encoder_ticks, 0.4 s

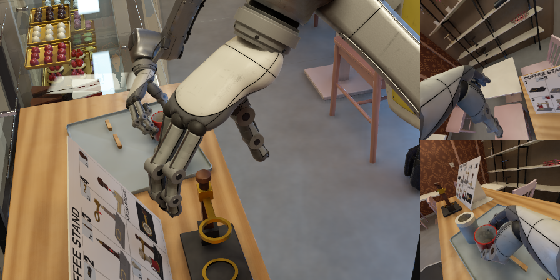R joints 39 93 -115 71 28 70 86, 368 -616 67, -17 68 -71, 97 25 1, 46, tips 13 19 134, 26 82 136, 6 81 135, -11 44 66. L joints 88 44 -43 105 66 -109 69, 663 93 506, 0 0 -100, -100 0 0, 104, tips 9 10 133, 25 -112 135, 7 -113 135, -11 -113 131. Torso joints 832. Base. Camera 921 519 899, -42 -69 -58, -83 56 -7
2497,3110,735,2857,2362,2840,3022,46,13,19,134,26,82,136,6,81,135,-11,44,66,3050,2545,1557,3247,2798,813,2832,104,9,10,133,25,-112,135,7,-113,135,-11,-113,131,832,0,0,2048

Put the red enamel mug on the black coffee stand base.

2506,3124,737,2867,2350,2840,3034,32,17,61,120,23,58,130,6,60,128,-11,45,61,3051,2545,1556,3246,2798,813,2832,104,9,10,133,25,-112,135,7,-113,135,-11,-113,131,832,0,0,2048
